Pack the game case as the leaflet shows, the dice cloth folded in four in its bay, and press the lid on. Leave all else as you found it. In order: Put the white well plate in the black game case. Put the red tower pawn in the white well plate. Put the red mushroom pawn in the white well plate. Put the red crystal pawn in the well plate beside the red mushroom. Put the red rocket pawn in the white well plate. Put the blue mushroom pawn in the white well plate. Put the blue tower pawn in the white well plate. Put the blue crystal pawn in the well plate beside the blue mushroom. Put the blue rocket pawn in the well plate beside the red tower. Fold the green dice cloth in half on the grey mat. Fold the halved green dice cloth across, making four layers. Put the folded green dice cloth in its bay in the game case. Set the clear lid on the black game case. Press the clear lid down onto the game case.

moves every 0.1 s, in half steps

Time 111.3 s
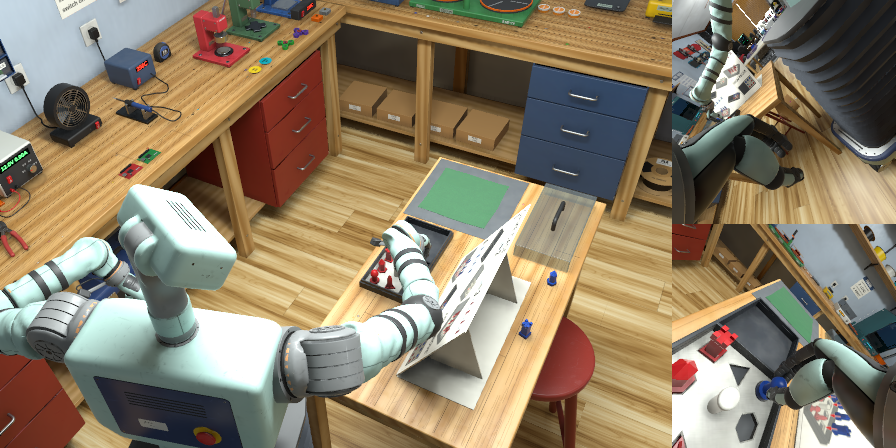C543 R539814549503600502559496580015t513526605i517553606m503554606e529755456 L371798502500600500403500523026t512480605i518441606m504442605e304747454

R501508498
R501504498
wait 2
Rt500504499i500498499m500498499
Rt500501500i500499500m500499500
Rt500499500i500501500m500501500
Rt500498500i500502500m500502500
Rt500498500i500503500m500503500
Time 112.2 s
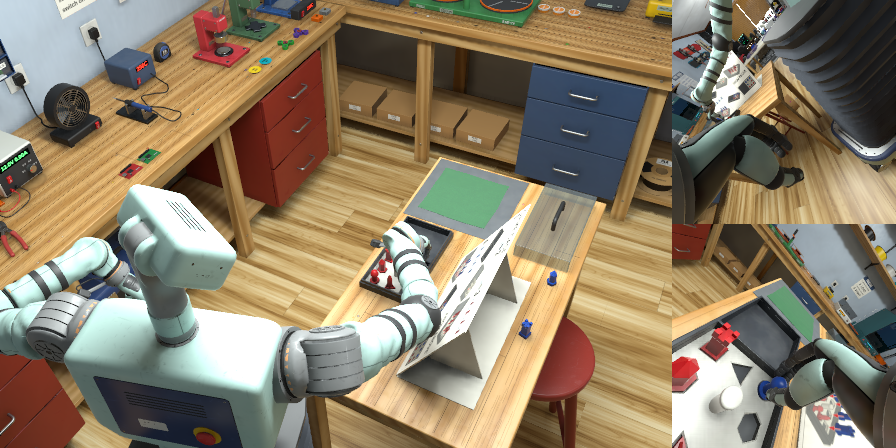C543 R539815549504600502559496580017t513525605i517554606m503555606e528756456 L371798502500600500403500523026t512480605i518441606m504442605e304747454

Rt500497500i500503500m500503500
R499498497t500495500i500504500m500504500
Rm500502500
Rt500498500
